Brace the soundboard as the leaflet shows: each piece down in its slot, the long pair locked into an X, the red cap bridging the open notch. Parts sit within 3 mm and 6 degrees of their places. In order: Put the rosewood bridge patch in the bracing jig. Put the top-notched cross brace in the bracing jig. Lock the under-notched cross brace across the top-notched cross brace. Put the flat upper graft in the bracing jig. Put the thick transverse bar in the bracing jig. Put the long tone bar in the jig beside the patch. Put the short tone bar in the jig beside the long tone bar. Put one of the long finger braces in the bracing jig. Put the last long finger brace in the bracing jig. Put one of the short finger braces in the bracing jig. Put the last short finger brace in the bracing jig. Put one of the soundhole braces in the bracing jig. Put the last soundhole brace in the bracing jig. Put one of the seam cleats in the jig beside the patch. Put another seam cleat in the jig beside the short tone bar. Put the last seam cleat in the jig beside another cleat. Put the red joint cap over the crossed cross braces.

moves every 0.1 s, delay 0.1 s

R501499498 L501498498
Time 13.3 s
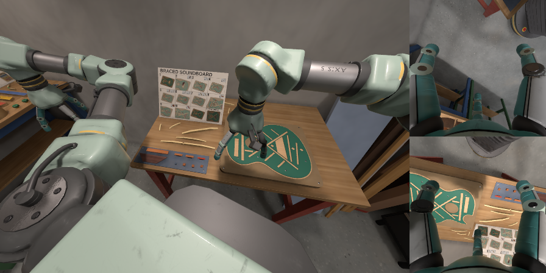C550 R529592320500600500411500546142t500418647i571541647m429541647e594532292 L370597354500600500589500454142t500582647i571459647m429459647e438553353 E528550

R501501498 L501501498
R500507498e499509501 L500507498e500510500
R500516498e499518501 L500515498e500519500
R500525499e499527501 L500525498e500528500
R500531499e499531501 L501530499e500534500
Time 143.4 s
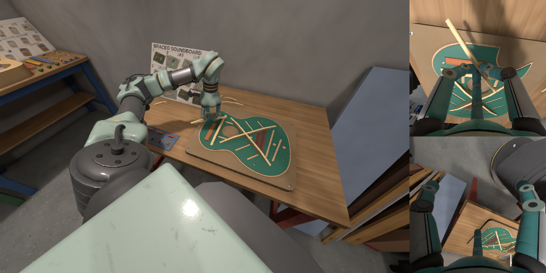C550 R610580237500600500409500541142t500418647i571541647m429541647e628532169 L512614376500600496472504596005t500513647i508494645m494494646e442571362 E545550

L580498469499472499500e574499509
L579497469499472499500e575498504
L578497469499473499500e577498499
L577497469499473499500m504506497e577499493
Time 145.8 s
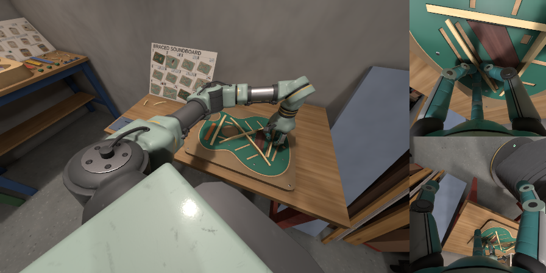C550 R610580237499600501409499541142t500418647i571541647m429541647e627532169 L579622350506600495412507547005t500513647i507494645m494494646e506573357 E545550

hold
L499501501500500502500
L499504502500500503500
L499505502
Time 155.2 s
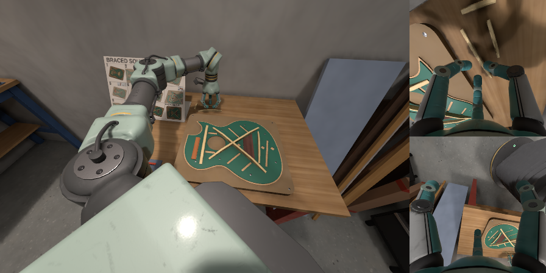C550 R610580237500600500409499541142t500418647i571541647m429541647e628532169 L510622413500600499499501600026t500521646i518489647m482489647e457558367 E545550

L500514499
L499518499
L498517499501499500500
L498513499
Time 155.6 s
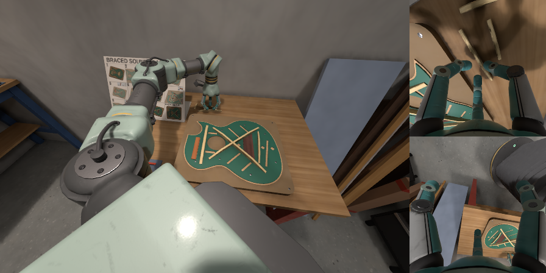C550 R610580237500600500409499541142t500418647i571541647m429541647e628532169 L510625413500600499499501600026t500521646i518489647m482489647e457560367 E545550

L499509499
L499505498500500500500
L500502498
L499501499
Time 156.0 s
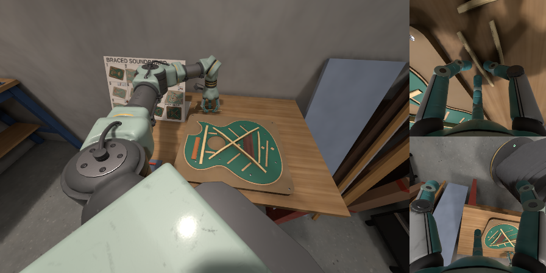C550 R610580237500600500409499541142t500418647i571541647m429541647e628532169 L510630413500600500498500600026t500521646i518489647m482489647e457562367 E545550

L499501499
hold
hold
L500499499
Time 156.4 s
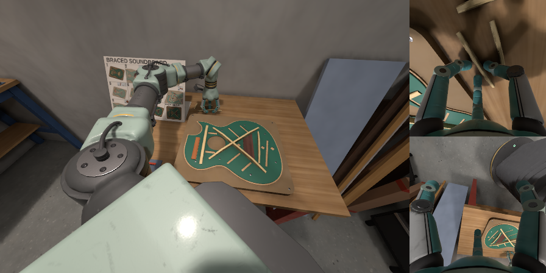C550 R610580237500600500409499541142t500418647i571541647m429541647e627532169 L510630413500600500498500600026t500521646i518489647m482489647e457562367 E545550

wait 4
Lt500496500i495503500m505503500
hold
Lt500496500i495503500m505503500
Lt500496500i495503499m505503499
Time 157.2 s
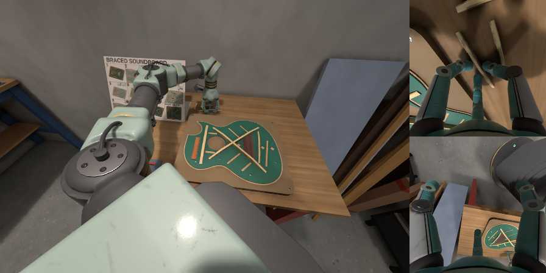C550 R610580237500600500409499541142t500418647i571541647m429541647e628532169 L510630413500600500498500600020t500518646i515491647m485491647e457562367 E545550

Lt500496501i495503500m505503500
Lt500496500i495503500m505503500
Lt500500499i496503500m505503500
Lt500496498i497502498m503502498
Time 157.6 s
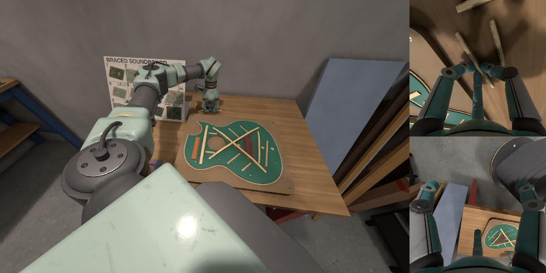C550 R610580237500600500409499541142t500418647i571541647m429541647e628532169 L510630413500600500498500600010t500515647i510494647m490494647e457562367 E545550

Lt500493497i494504496m506504496
Lt500492497i496503496m504504496
L499498499i495504497m505504497
L499496499
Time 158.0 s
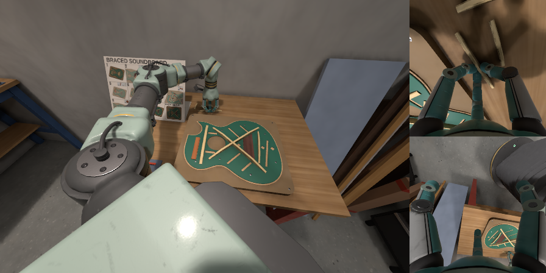C550 R610580237500600500409499541142t500418647i571541647m429541647e628532169 L510630413500600500498500600005t500514647i507495646m493495646e457562367 E545550

L499493499
L499489498
L499486498
L499483498
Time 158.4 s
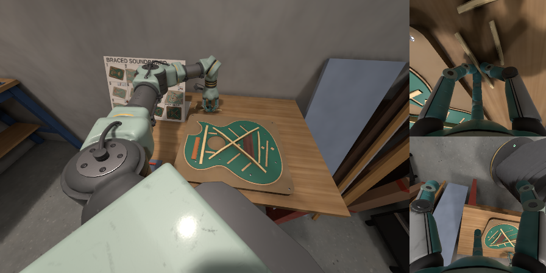C550 R610580237500600500409499541142t500418647i571541647m429541647e627532169 L510629413500600500498500600005t500514647i507495646m493495646e457561367 E545550

L499482498
L500484498
L500488498
hold
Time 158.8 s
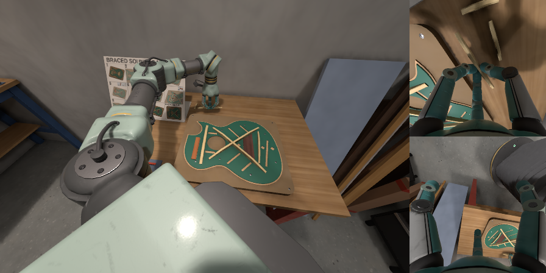C550 R610580237500600500409499541142t500418647i571541647m429541647e628532169 L510624413500600500498500600005t500514647i507495646m493495646e456559367 E545550

hold
hold
hold
L503484493500503500500
L510471485500507500500
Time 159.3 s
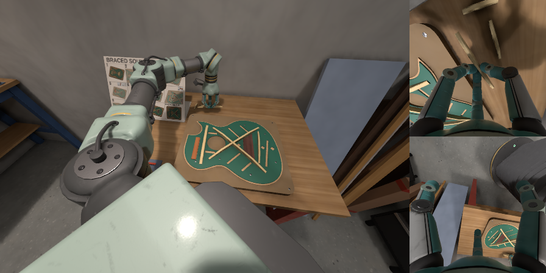C550 R610580237500600500409499541142t500418647i571541647m429541647e628532169 L510623413500600500498500600005t500514647i507495646m493495646e456558367 E545550

L524469469499521500500
L537477453499535501500
L548487440498546501500
L552493434498550501500
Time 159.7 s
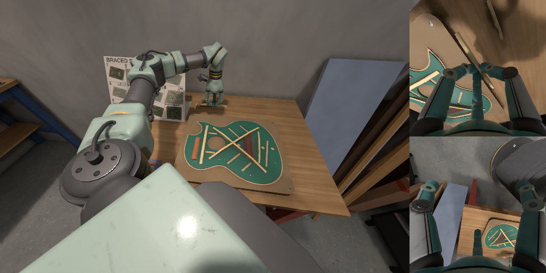C550 R610580237500600500409499541142t500418647i571541647m429541647e628532169 L517615405500600499518501598005t500514647i507495646m493495646e457554367 E545550

L553497432498551502500
L553498432499551502500
L555498432499551502500
L556499432499551501500
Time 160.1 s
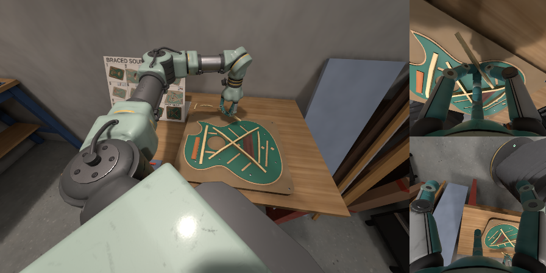C550 R610580237500600500409499541142t500418647i571541647m429541647e627532169 L534613383497600499569503572005t500514647i507495646m493495646e467551368 E545550

L555498432499551501500
L553497430499551502500
L552497429500551502500
L551500430500549502500
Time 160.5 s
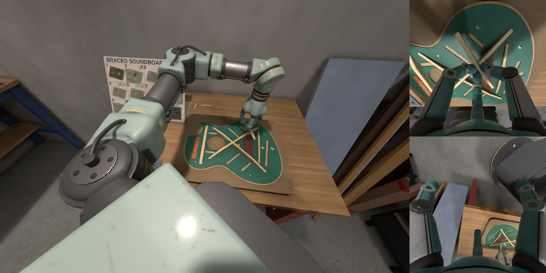C550 R610580237500600500409499541142t500418647i571541647m429541647e627532169 L553613360494600501598506521005t500514647i507495646m493495646e486549366 E545550

L542510443500538501500
L530520459500525500500
L516523478500513500500
L506519491
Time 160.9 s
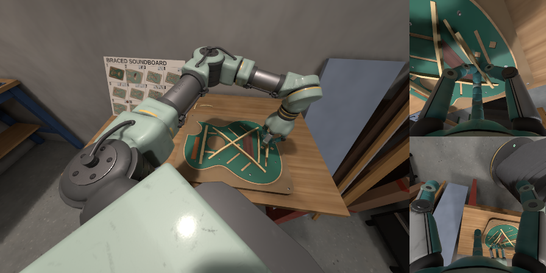C550 R610580237499600501409499541142t500418647i571541647m429541647e627532170 L568616341493600504596508474005t500514647i507495646m493495646e505548360 E545550

L500512498
L498507500
L498504500
hold
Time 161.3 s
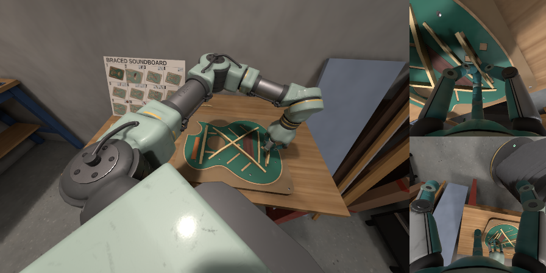C550 R610580237500600500409499541142t500418647i571541647m429541647e627532169 L570621338493600504595508469005t500514647i507495646m493495646e508551358 E545550

L499500500
hold
hold
hold
hold
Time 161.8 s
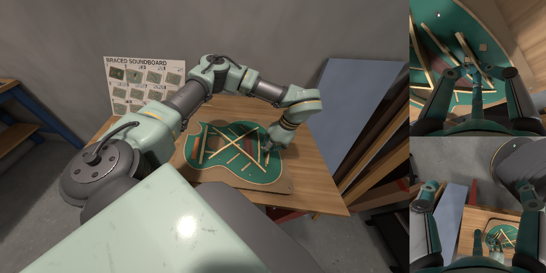C550 R610580237499600500409499541142t500418647i571541647m429541647e627532169 L570622338493600504595508469005t500514647i507495646m493495646e507552358 E545550

L498499501
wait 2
L498502500501501499500
L498505500502501499500
L498507500
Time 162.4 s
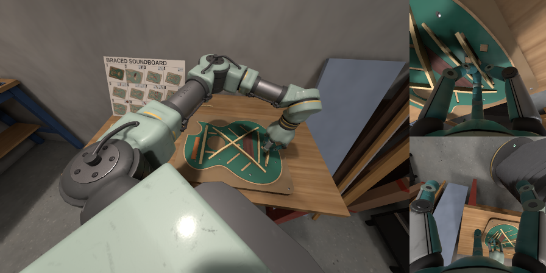C550 R610580237499600500409499541142t500418647i571541647m429541647e627532169 L570622339494600505595508469005t500514647i507495646m493495646e507552358 E545550

L499506501
L500503500
L501501500
L502500499500500499500
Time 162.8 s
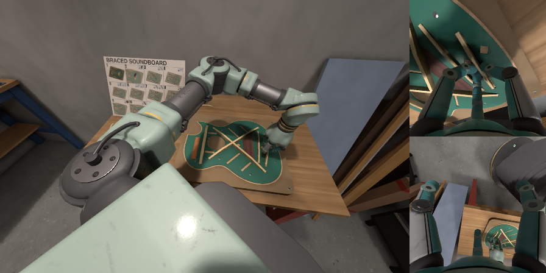C550 R610580237499600500409499541142t500418647i571541647m429541647e627532169 L570625339494600506595508468005t500514647i507495646m493495646e507553358 E545550

L501500499500500497500
L499500499499500494500e492509504
L496500500497500492500
L495500499496501491500
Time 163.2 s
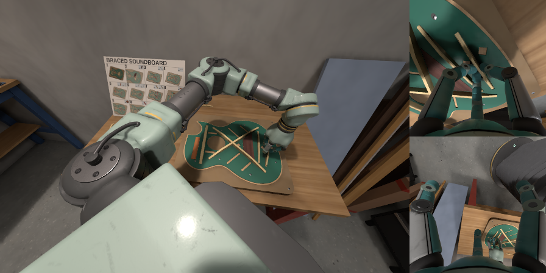C550 R610580237499600501409499541142t500418647i571541647m429541647e627532169 L571625339497600506595505469005t500513646i507494646m494494646e507554359 E545550

L494500498496501491500
L494500496497500494500
L495500497497500497500
L497500499497500500500
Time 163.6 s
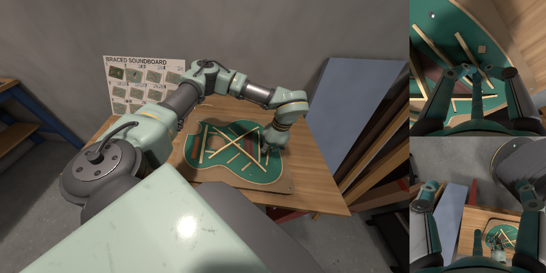C550 R610579237499600500409499541142t500418647i571541647m429541647e627531169 L570624338506600502595495468005t500513646i507494646m494494646e500557362 E545550

L499499501497500501500
hold
L499499501
hold
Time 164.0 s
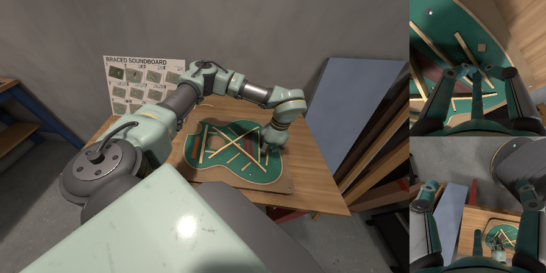C550 R610579237499600501409499541142t500418647i571541647m429541647e627531169 L569624338506600499595494468005t500513647i507494646m494495646e499557362 E545550

hold
Lt500497499i498502499m502502499
Lt500499500i499500500m501500500
Lt500501500i501499500m499499500
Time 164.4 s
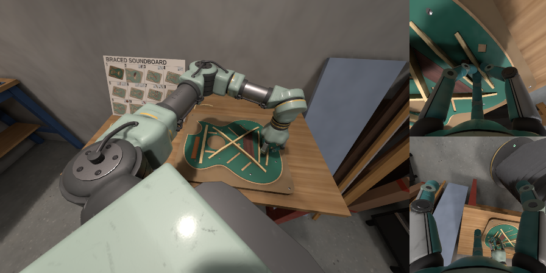C550 R610579237499600501409499541142t500418647i571541647m429541647e627531169 L569624338506600499595494468005t500514647i507494646m494495646e499557362 E545550

Lt500503500i503499500m497498500
Lt500504499i504498500m496498500
Lt500505499i507497500m492496500
Lt500503500i508496501m490496501
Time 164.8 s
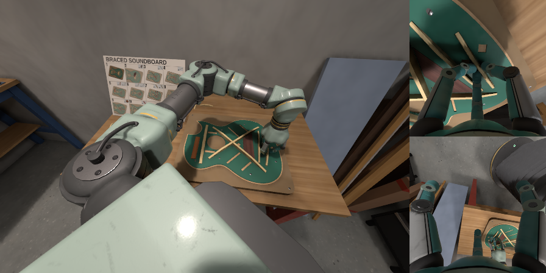C550 R610579237499600500409499541142t500418647i571541647m429541647e627531169 L569624338506600499595494468010t500517647i509493646m492493646e499557362 E545550

Lt500501500i509497501m490496501
Li507497501m492498501
Lt500499500i506498501m494498501
hold
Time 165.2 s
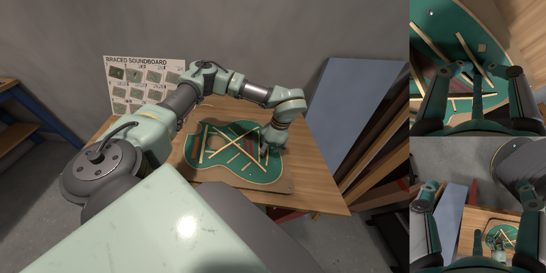C550 R610579237499600501409499541142t500418647i571541647m429541647e627531169 L569624338506600499595494468024t500520647i517490646m483490646e499557362 E545550

Lm497499502
Li501500501
L499498500i500500501m498500502
L499495500i497501500m499500502
L500490499
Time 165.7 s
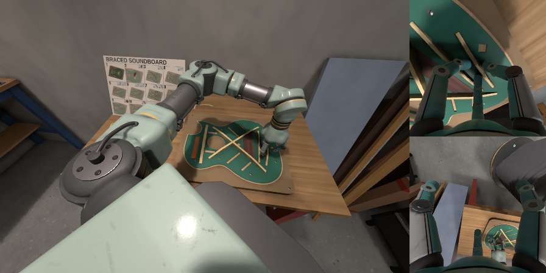C550 R610579237499600501409499541142t500418647i571541647m429541647e627531169 L569624338506600499595494468027t500519647i520489647m481490646e499557362 E545550

L500480499500500501500m501500500
L499466500501500505500i498501500m503501499
L498464500502500506500
L498474500
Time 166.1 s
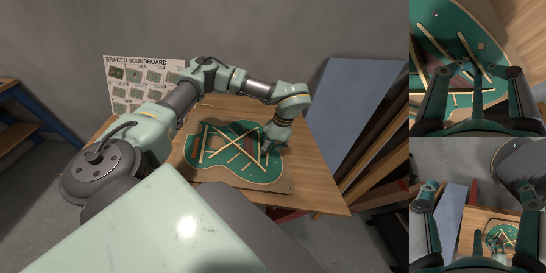C550 R610579237499600500409499541142t500418647i571541647m429541647e627531169 L570619338504600499595496468024t500519647i517490647m481490648e500553361 E545550

hold
L499495500500500501500
hold
hold
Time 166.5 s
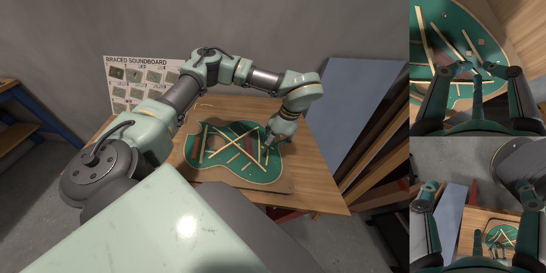C550 R610579237499600501409499541142t500418647i571541647m429541647e627531170 L569612338500600500595500468023t500519647i516491647m483490647e502548361 E545550

Lt500501500i501500500
L498499500t500509503i508495502m493496502
Lt500526505i525485505m475486505
Lt500546504i542476503m458476503
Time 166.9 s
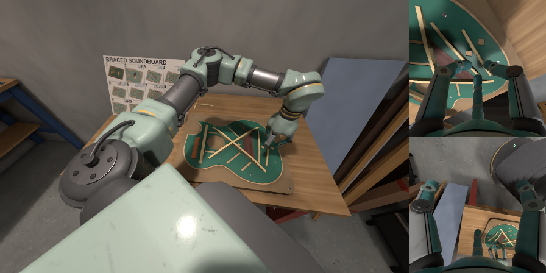C550 R610579237499600500409499541142t500418647i571541647m429541647e627531169 L569612338500600500595500468032t500525648i521488648m479488648e502548360 E545550

Lt500550498i544475498m455474497
Lt500534495i532482494m468481494
Lt500519495
Lt500508497
